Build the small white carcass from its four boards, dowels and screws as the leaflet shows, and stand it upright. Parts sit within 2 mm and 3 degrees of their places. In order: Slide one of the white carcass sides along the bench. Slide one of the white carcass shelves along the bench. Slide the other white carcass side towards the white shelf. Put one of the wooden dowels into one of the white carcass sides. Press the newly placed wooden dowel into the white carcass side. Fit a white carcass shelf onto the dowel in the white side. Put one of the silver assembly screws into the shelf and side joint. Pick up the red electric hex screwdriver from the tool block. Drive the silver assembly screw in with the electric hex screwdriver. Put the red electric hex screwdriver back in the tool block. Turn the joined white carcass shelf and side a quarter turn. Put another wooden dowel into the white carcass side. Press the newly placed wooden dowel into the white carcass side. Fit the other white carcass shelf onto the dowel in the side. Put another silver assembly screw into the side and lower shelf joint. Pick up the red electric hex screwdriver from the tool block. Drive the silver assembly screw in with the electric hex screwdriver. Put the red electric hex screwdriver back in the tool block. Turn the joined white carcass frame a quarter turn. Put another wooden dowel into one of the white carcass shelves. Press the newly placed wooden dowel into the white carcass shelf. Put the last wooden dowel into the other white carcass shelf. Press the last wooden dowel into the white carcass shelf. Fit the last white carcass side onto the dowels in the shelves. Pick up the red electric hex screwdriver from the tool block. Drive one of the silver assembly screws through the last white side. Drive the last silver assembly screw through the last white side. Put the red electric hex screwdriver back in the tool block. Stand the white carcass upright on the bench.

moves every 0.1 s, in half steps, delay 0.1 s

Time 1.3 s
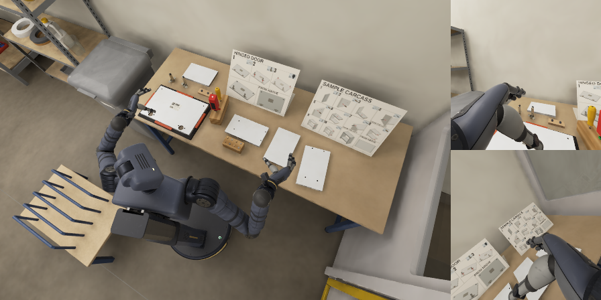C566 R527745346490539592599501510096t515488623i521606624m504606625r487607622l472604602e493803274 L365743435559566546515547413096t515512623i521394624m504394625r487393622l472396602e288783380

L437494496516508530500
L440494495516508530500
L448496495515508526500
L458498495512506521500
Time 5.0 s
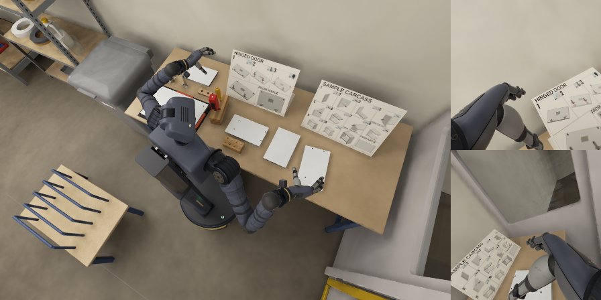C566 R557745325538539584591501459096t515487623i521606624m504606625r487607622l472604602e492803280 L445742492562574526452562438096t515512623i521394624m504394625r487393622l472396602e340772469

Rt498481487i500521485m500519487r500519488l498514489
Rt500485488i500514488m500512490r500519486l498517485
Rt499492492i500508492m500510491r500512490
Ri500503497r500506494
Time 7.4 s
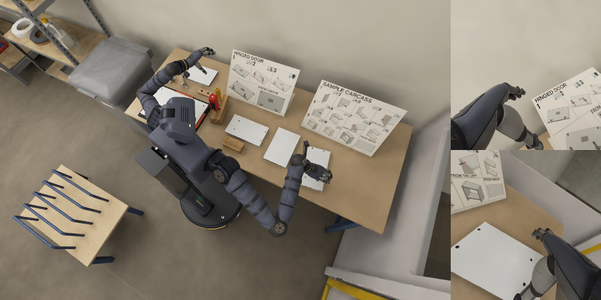C566 R580806348503599514594502467096t515464606i521630607m504630608r487631604l469625584e524765275 L445742492562574526452562438096t515512623i521394624m504394625r487393622l472396602e340772469

R503518505483500504500
hold
hold
R500500498
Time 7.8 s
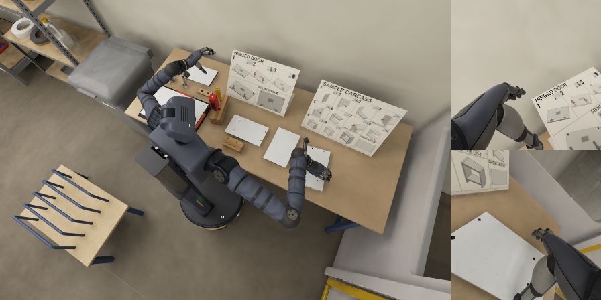C566 R580810349500600500594500466096t515464606i521630607m504630608r487631604l469625584e533749281 L445742492562574526452562438096t515512623i521394624m504394625r487393622l472396602e340772469

hold
hold
R500510502
R500522500
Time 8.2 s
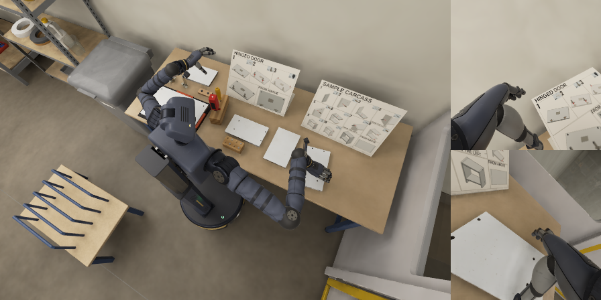C566 R581810348500600500594500466096t515464606i521630607m504630608r487631604l469625584e533750280 L445742492562574526452562438096t515512623i521394624m504394625r487393622l472396602e340772469

R500524500
R500522500500502500500
R500520500
R500518500
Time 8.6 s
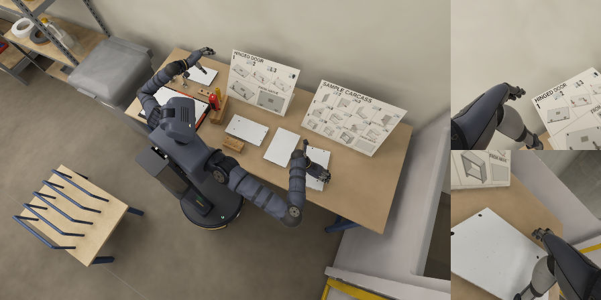C566 R581815348500600500594500465096t515464606i521630607m504630608r487631604l469625584e535744282 L445742492562574526452562438096t515512623i521394624m504394625r487393622l472396602e340772469

R500516502
R500514502
R500508500
hold
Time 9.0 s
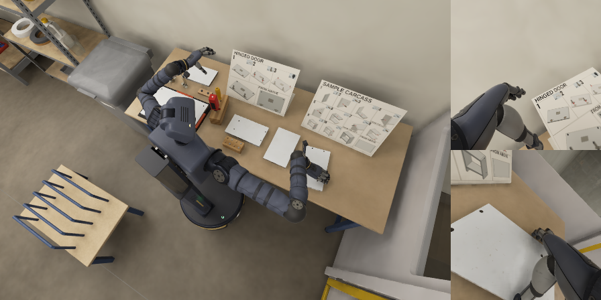C566 R581819349500600500594500465096t515464606i521630607m504630608r487631604l469625584e537738286 L445742492562574526452562438096t515512623i521394624m504394625r487393622l472396602e340772469

hold
Rt500502502i500497502m500497502r500498502l501497503
Rt500509508i500489509m500489509r500489509l503490510
Rt500512510i500488510m500489510r500488510l502489511
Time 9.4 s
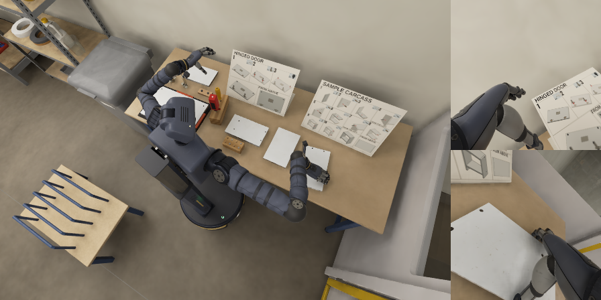C566 R581819348500600500594500465096t515464606i521629608m504630608r487630605l470624585e537738286 L445742492562574526452562438096t515512623i521394624m504394625r487393622l472396602e340772469

Rt501503504i500493506m500489509r500488509l501494505
R498504500t501502500i500497500m500501497r500499500l499503497
Rt500504501r500499500
R498506498t499508505i500494503m500499499r500498500l499503497
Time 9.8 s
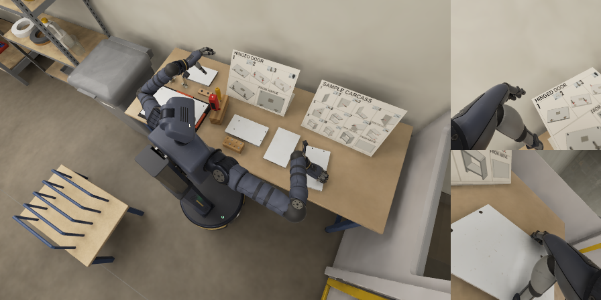C566 R581819349501600500594499465096t516466610i521623614m504622616r487622613l472612597e537738286 L445742492562574526452562438096t515512623i521394624m504394625r487393622l472396602e340772469

R517504487t499510507i500495504m500497503r501500500l499500500
R543504473
R560504462500502500500l500501499
R567506457t499507504
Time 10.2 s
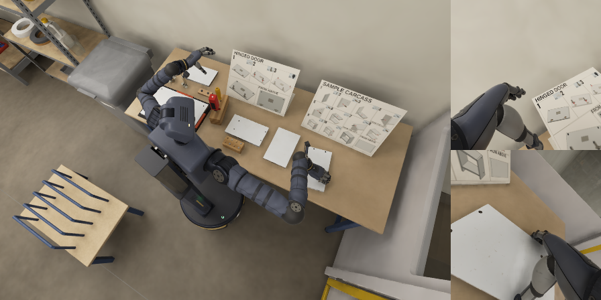C566 R585819346500600500594500465096t515468611i521623613m504623615r488623612l472612597e535743283 L444742492562574526452562438096t515512623i521394624m504394625r487393622l472396602e340772469

R567506455500502500500i500494503m500497501r500499500e492520490
R567506455498504500500e498496500
R567506455t499504502i500492504m500495502e508482508
R569506456
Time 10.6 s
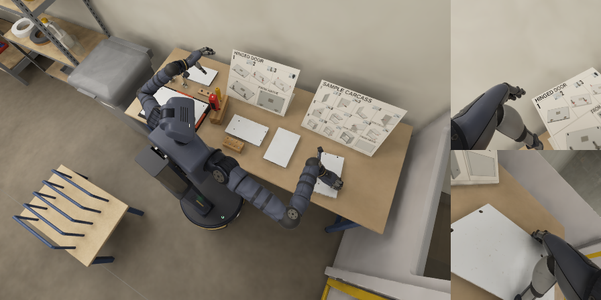C566 R599819338500600500593501464096t515471613i521625612m504624615r488624611l473611598e533749281 L445742492562574526452562438096t515512623i521394624m504394625r487393622l472396602e340772469

R570506454498502500500
R570506454t498505503i500491505m500494502
R567508455500504500500
R567508455
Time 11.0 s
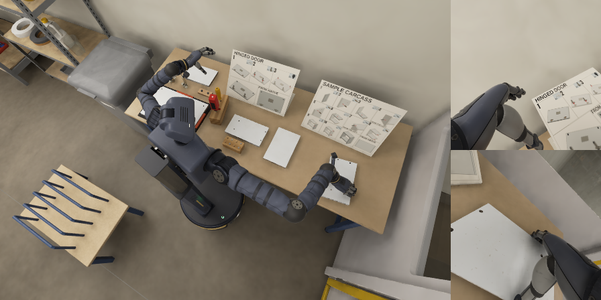C566 R614819329499600500593501463096t515471613i522625612m504624615r488624610l473611598e537737287 L445742492562574526452562438096t515512623i521394624m504394625r487393622l472396602e340772469

R567508455t499506503i499490505m500493502
R569508456498502500500
R569508458498504500500t499508504i499489506r499498501
R567508457
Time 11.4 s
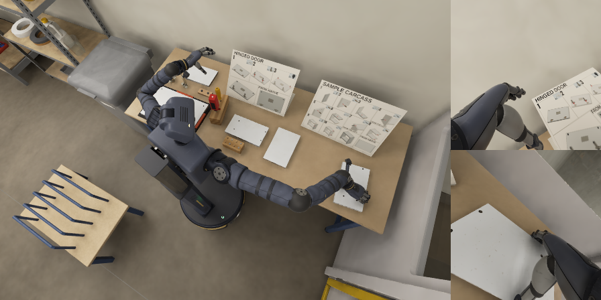C566 R628818320499600500592501461096t515470613i521624613m504623615r488624611l473611598e542732296 L444742492562574526452562438096t515512623i521394624m504394625r487393622l472396602e340772469

R555510463500502500500t498509505i500488506m500493503r500498501e523514554
R536512475500502500500e520496566
R519510486t498510505i500487506m500492503r500497501e515490554
R510508494t499511506m500491503
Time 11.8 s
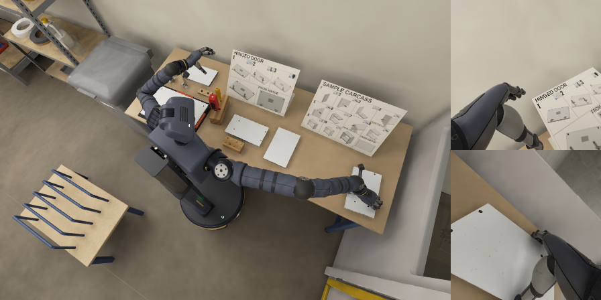C566 R640818313499600500592501460096t514470613i522624613m504623615r488624611l473611597e547733309 L444742492562574526452562438096t515512623i521394624m504394625r487393622l472396602e340772469

hold
hold
hold
R499484496t499510505i499489505m500492503r500499501
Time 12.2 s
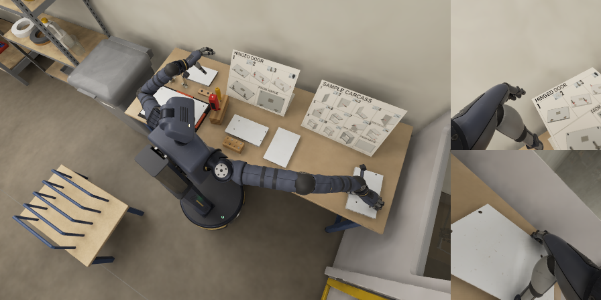C566 R641818312500600501592500460096t515470613i522623613m504623615r488623611l473611597e548733312 L444742492562574526452562438096t515512623i521394624m504394625r487393622l472396602e340772469

R501456496t500505502i500495502m500497501r500499500l500501499
R500430500t500499499i500502499m500502499r500501499l500501500
R496420501498500498500t501493496i500510495m500508496r500504497l500503497
R498426502t501490493i500512491m500511492r500508494l499510491
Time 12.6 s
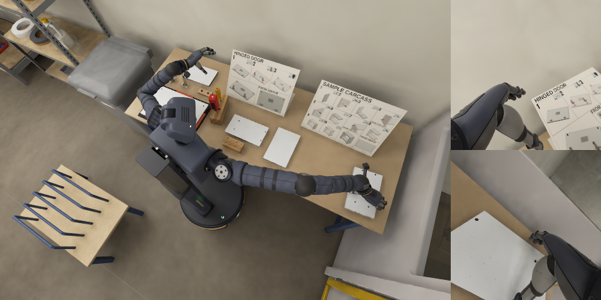C566 R641810312499600500591501459096t514474615i521619615m504620616r488622611l473611598e546727309 L445742492562574526452562438096t515512623i521394624m504394625r487393622l472396602e340772469

R500440500i500507493l498512488
R502468498t500496495l498509491
R500490500i500501499l499505494
Rr500501499l499503496
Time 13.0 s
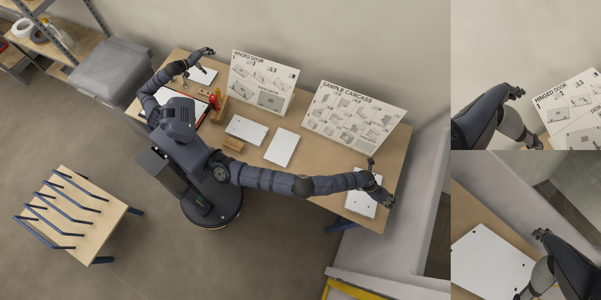C566 R641797312500600500591500459096t515464608i521630607m504630609r487630605l470622587e544721305 L445742492562574526452562438096t515512623i521394624m504394625r487393622l472396602e340772469

hold
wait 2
R500500498
R498498498
R495496497502500500500e497492497
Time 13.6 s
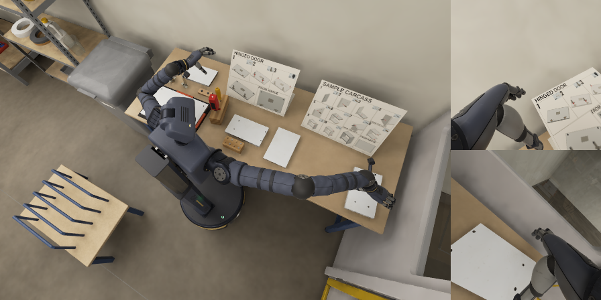C566 R641797312500600500591500460096t515464607i521630607m504631608r487631604l470624585e544721305 L445742492562574526452562438096t515512623i521394624m504394625r487393622l472396602e340772469

R493494496
R493492496502500500500
R491492494
R489492494502498500500
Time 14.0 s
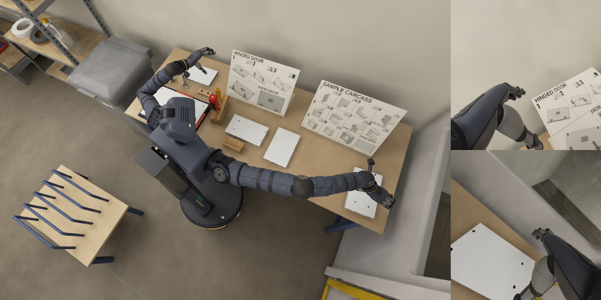C566 R640795311500600501591500460096t515464607i521630607m504631608r487631604l470624585e543720304 L445742492562574526452562438096t515512623i521394624m504394625r487393622l472396602e340772469

R489492495504498501500
R487492495504498499500
R484494497504498499500
R482494498504498501500
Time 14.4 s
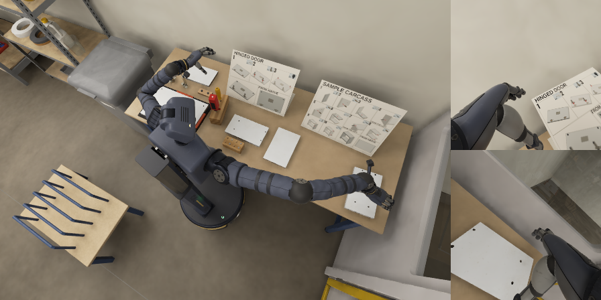C566 R637794310500600503592501461096t515464607i521630607m504631608r487631604l470624585e540718300 L445742492562574526452562438096t515512623i521394624m504394625r487393622l472396602e340772469

R482496498504498501500
R479498502506496501500e484500470
R476500505508496502500e483506466
R476500507508496502500e483506468
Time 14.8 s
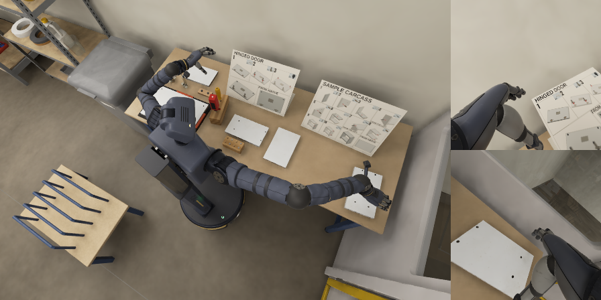C566 R633793310500600507593503463096t515464607i521630607m504631608r487631604l470624585e537717294 L445742492562574526452562438096t515512623i521394624m504394625r487393622l472396602e340772469

R475502513508494502500e484506470
R473502519508492502500e484508470
R472504525508492500500e482510469
R471506530510490500500e484516470
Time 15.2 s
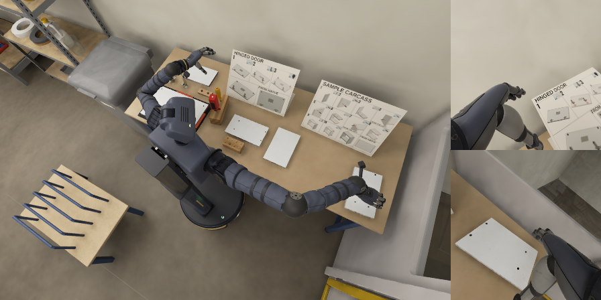C566 R627793313498599513594506467096t515464607i521630607m504631608r487631604l470624585e533718287 L445742492562574526452562438096t515512623i521394624m504394625r487393622l472396602e340772469

R470506536510488500500e486518472
R470504543510488500500e486524472
R468502550512488501500e487526475
R467500556513486499500e490524479
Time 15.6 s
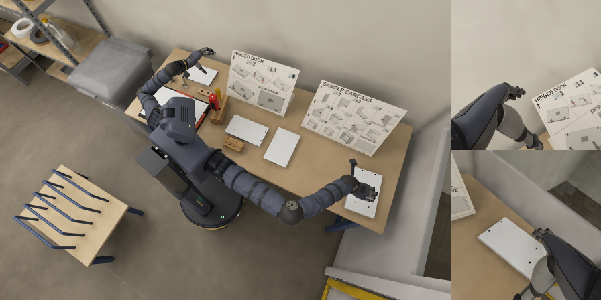C566 R621795321497598520597508476096t515464607i521630607m504631608r487631604l470624585e530722281 L445742492562574526452562438096t515512623i521394624m504394625r487393622l472396602e340772469

R466498562513484497500e490528479
R464494570513482497500e493528484
R463490576511480496500e496528489
R462484578511480494500e498526491
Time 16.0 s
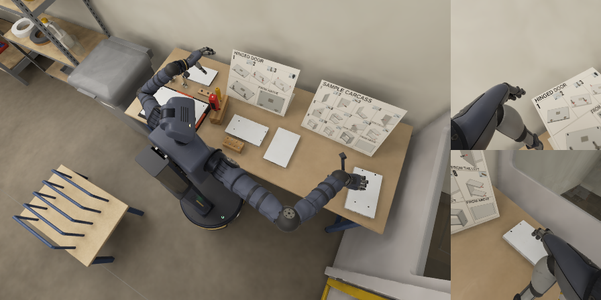C566 R613794335496596529599507488096t515464607i521630607m504631608r487631604l470624585e528728276 L445742492562574526452562438096t515512623i521394624m504394625r487393622l472396602e340772469

R462476582514480493500e498528491
R459472583514478493500e503532497
R457468585512478490500e504528499
R453462584511478488500e507526504
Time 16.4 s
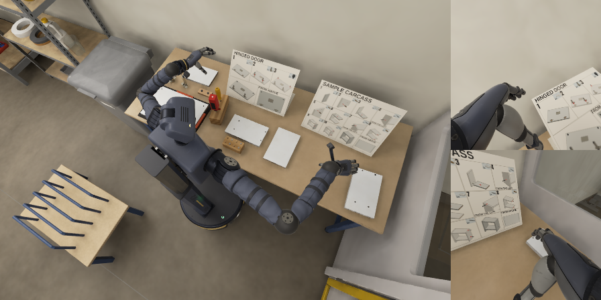C566 R604789354496593537600502505096t515464607i521630607m504631608r487631604l470624585e528734275 L445742492562574526452562438096t515512623i521394624m504394625r487393622l472396602e340772469

R451456583511476488500e509522506
R449452581511476486500e510518508
R448450577511478486500e511516506
R445448572512478484500e512514511
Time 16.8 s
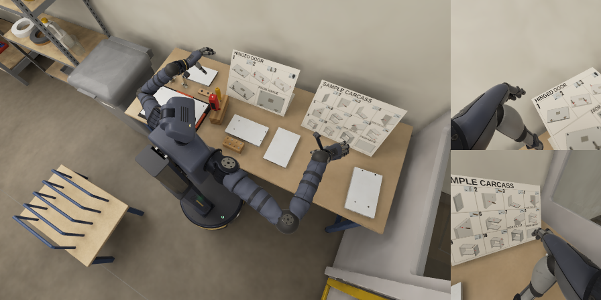C566 R594779372498590544597491522096t515464607i521630607m504631608r487631604l470624585e529739276 L445742492562574526452562438096t515512623i521394624m504394625r487393622l472396602e340772469

R444444568510478484500e512510511
R443444563510478484500e512508511
R442444557510478482500e510506510
R442444551508480481500e510504512
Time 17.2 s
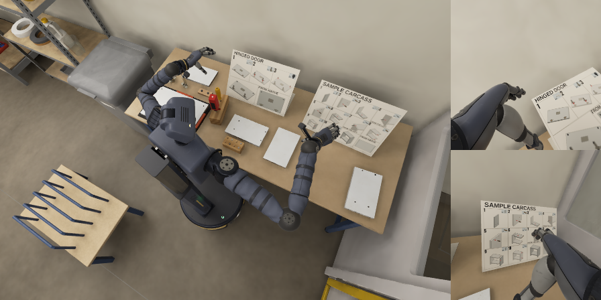C566 R581767388501586551590477536096t515464607i521630607m504631608r487631604l470624585e532741278 L445742492562574526452562438096t515512623i521394624m504394625r487393622l472396602e340772469

R443446545508482481500e512502513
R444448539508482483500
R445450535508482483500
R446454531506484483500
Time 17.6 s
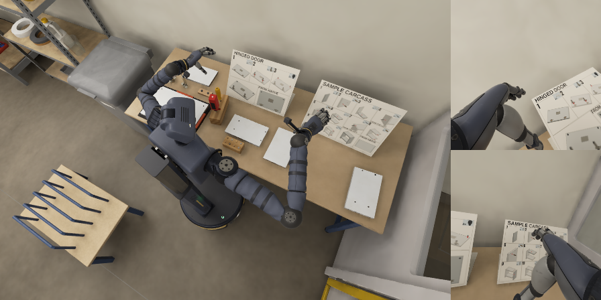C566 R569755398505583556580463547096t515464607i521630607m504631608r487631604l470624585e534742281 L445742492562574526452562438096t515512623i521394624m504394625r487393622l472396602e340772469

R449458526506486483500
R452462522506486483500e505492507
R455466517505488485500e507494508
R458468513505490487500e507496508
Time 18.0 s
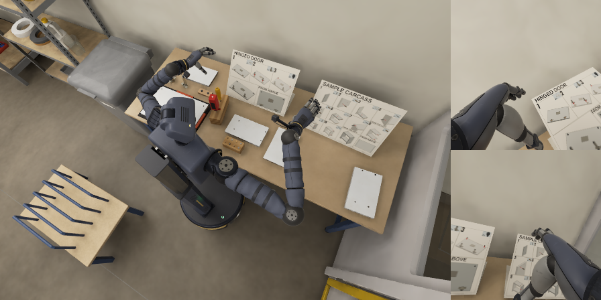C566 R558745404510579561568450554096t515464607i521630607m504631608r487631604l470624585e536742283 L445742492562574526452562438096t515512623i521394624m504394625r487393622l472396602e340772469

R463472512505490489500e507498508
R467476509503492488500e505498507
R472482506502494490500e503498507
R476484505502494492500e501498504
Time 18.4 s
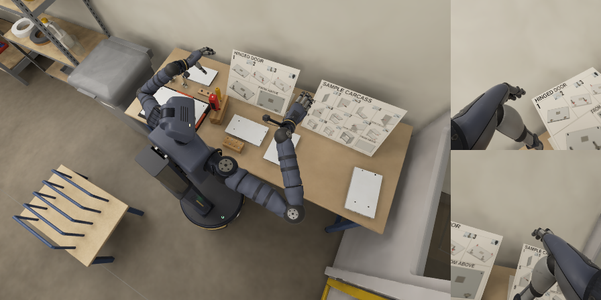C566 R549739407513576564559442556096t515464607i521630607m504631608r487631604l470624585e537741285 L445742492562574526452562438096t515512623i521394624m504394625r487393622l472396602e340772469

R481486504502494492500e501498504
R485490503501496494500e497484497 Le500500502
R489494502501498496500e496486499
R492494500e496488499
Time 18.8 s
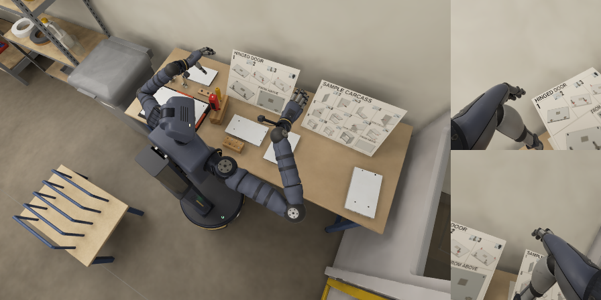C566 R545736408515575565554439558096t515464607i521630607m504631608r487631604l470624585e537740286 L445742492562574526452562438096t515512623i521394624m504394625r487393622l472396602e340772469

Re496492499
hold
hold
R502500502500500502500
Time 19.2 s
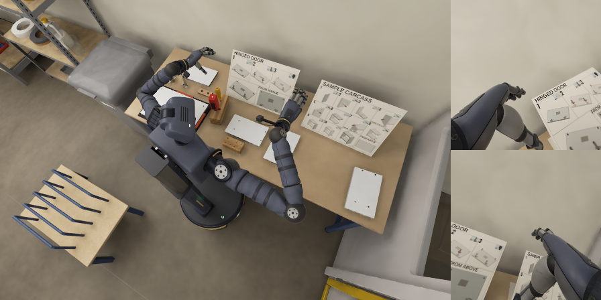C566 R544736408516574565553438558096t515464607i521630607m504631608r487631604l470624585e537739285 L445742492562574526452562438096t515512623i521394624m504394625r487393622l472396602e340772469

R501502504498502510500
R500504508494508519500
R502508511491512525500
R501514513488514528500
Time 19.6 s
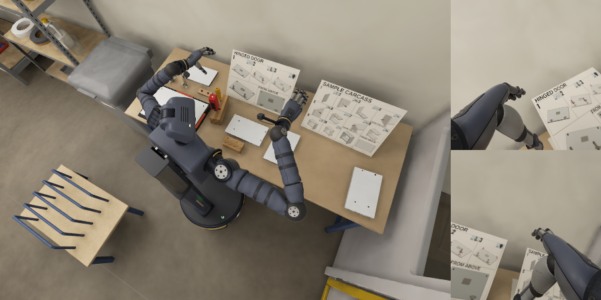C566 R544736409511577563559444558096t515464607i521630607m504631608r487631604l470624585e538737288 L445742492562574526452562438096t515512623i521394624m504394625r487393622l472396602e340772469

R502520511488518528500
R500524508486520528500e514470532
R498530508486520526500
R499532506487522524500
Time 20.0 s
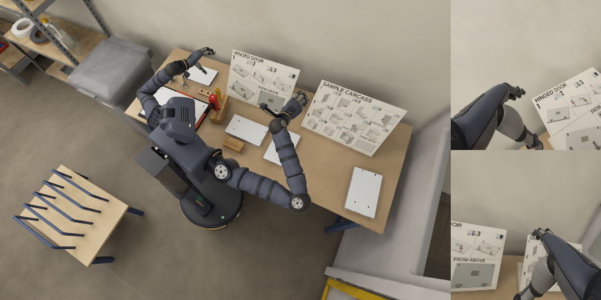C566 R544741411502584554576464553096t515464607i521630607m504631608r487631604l470624585e541732295 L445742492562574526452562438096t515512623i521394624m504394625r487393622l472396602e340772469

R499538504485524523500
R498540502483524521500
R498544500484526519500
R497548497482528518500
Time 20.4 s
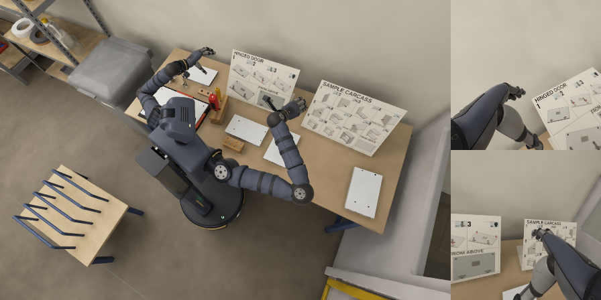C566 R543749411495589545589484542096t515464607i521630607m504631608r487631604l470624585e544727302 L445742492562574526452562438096t515512623i521394624m504394625r487393622l472396602e340772469

R497550493482528517500
R498552491482528515500
R497556487481528512500e506486536
R495560485481528510500
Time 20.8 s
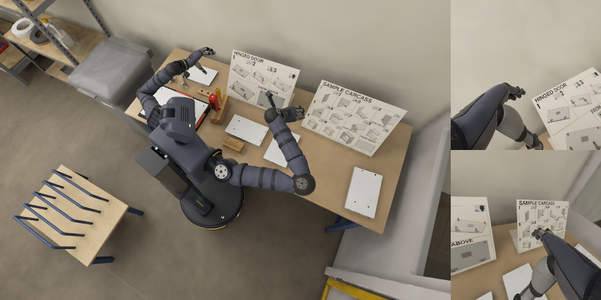C566 R543761410492594534598501522096t515464607i521630607m504631608r487631604l470624585e546725310 L445742492562574526452562438096t515512623i521394624m504394625r487393622l472396602e340772469

R496562483482530508500
R498566481482530508500
R499568477480530506500
R500572473481530504500
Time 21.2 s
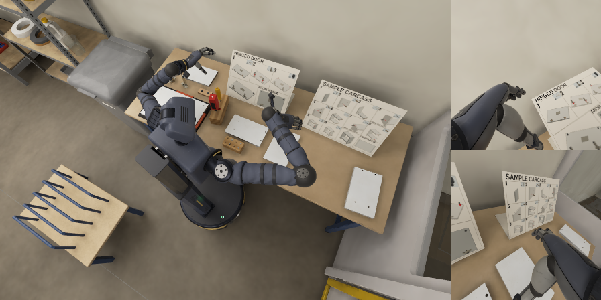C566 R542775405491597523600509499096t515464607i521630607m504631608r487631604l470624585e548724318 L445742492562574526452562438096t515512623i521394624m504394625r487393622l472396602e340772469

R500576471482530500500e508512537
R501580469482532498500e507514541
R503584468482532498500e507522541
R505586468484530497500e506530536
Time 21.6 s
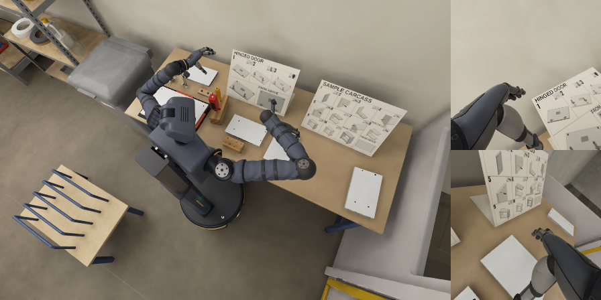C566 R542792398494599511596508474096t515464607i521630607m504631608r487631604l470624585e550727327 L445742492562574526452562438096t515512623i521394624m504394625r487393622l472396602e340772469

R506580473487526495500e504530536
R507566479489522494500e503528533
R505538489495514495500e502516519
hold
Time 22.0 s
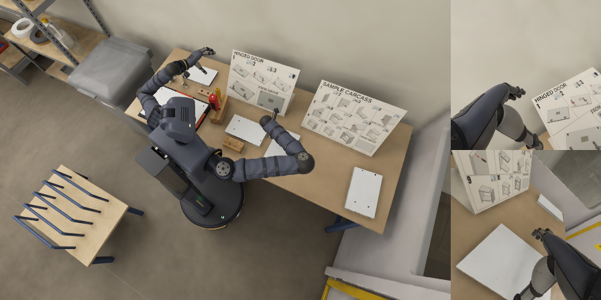C566 R544809392499600501589501454096t515464607i521630607m504631608r487631604l470624585e551734334 L445742492562574526452562438096t515512623i521394624m504394625r487393622l472396602e340772469

hold
hold
R502514500500500502500
R504526499500502502500
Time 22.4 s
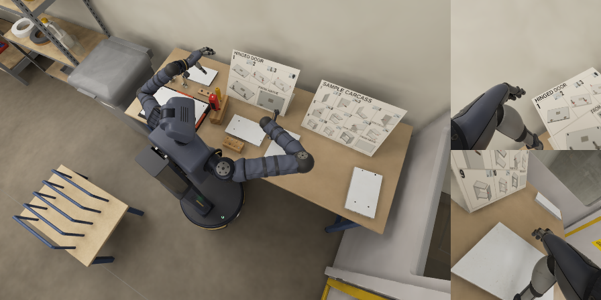C566 R544810392500600500588500452096t515464607i521630607m504631608r487631604l470624585e551734335 L445742492562574526452562438096t515512623i521394624m504394625r487393622l472396602e340772469

R502528498500502500500
R502524498
R500522498
R500518500
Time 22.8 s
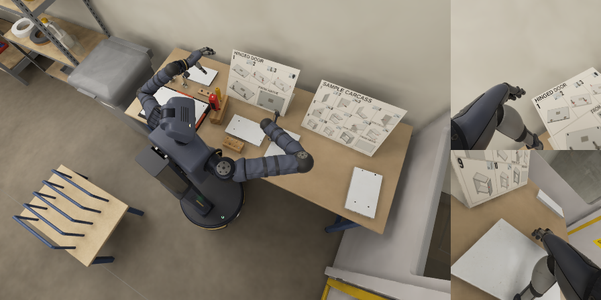C566 R545816391500600500587500451096t515464607i521630607m504631608r487631604l470624585e551737336 L445742492562574526452562438096t515512623i521394624m504394625r487393622l472396602e340772469

R500516500
R500514500
R500508500
hold
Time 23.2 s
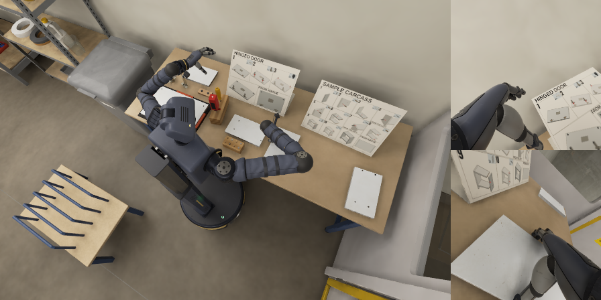C566 R545820391500600500587500451096t515464606i521630607m504631608r487631604l470624585e551739337 L445742492562574526452562438096t515512623i521394624m504394625r487393622l472396602e340772469

hold
Ri500495504m500495504r500496504l501496505
Ri500487510m500487510r500488510l502489511
Ri500487510m500487510r500488510
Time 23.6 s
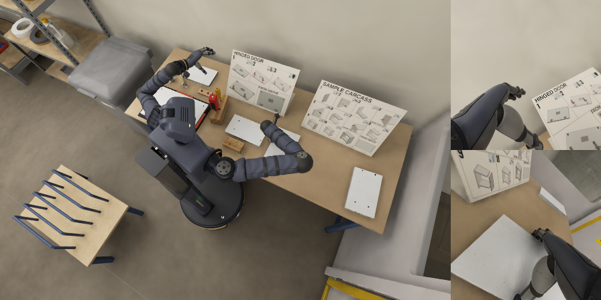C566 R545820392499600501587501451096t515464606i521627609m504628611r487629607l470621588e551739337 L445742492562574526452562438096t515512623i521394624m504394625r487393622l472396602e340772469

Rt500501501i500496504m500495503r500495504l501498501
Rt500506505i499501498m500499498
hold
R501506496m500501498
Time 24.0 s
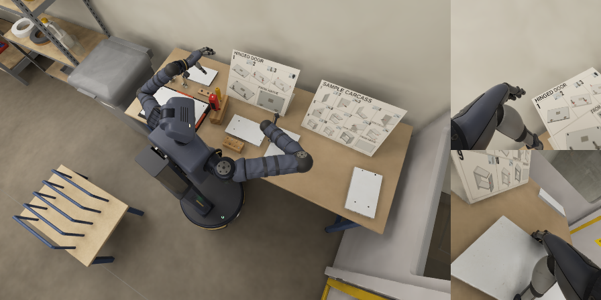C566 R545819392500600500587500451096t515465607i521624612m504624613r487623612l472616592e551739337 L445742492562574526452562438096t515512623i521394624m504394625r487393622l472396602e340772469

R518504482t500504502i500499500m500500499l500501500
R539504463498496500500
R553504454e499492438
R556504449500494498500e494494433
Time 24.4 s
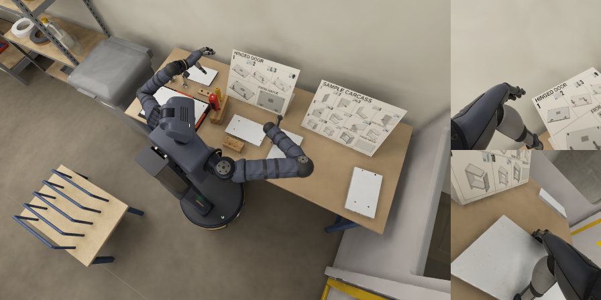C566 R550820387499600500588501453096t515464607i521624612m504624612r487622612l472618592e551739331 L445742492562574526452562438096t515512623i521394624m504394625r487393622l472396602e340772469

R559504447498494498500t499505504r500499500e493498431
R556504449498494500500e490512426
R559506447498494498500i501499500e486520425
R559504447498494498500i501499501r501500500e484514435
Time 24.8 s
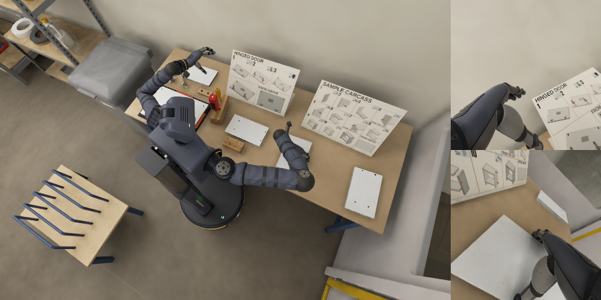C566 R562820377499600501590502457096t515465608i521624611m504624612r487623612l472617592e550739316 L445742492562574526452562438096t515512623i521394624m504394625r487393622l472396602e340772469

R559504447498494498500m500500501
R558504449498494498500
R558504449498494498500t499504502r499499500
R561506448498494498500
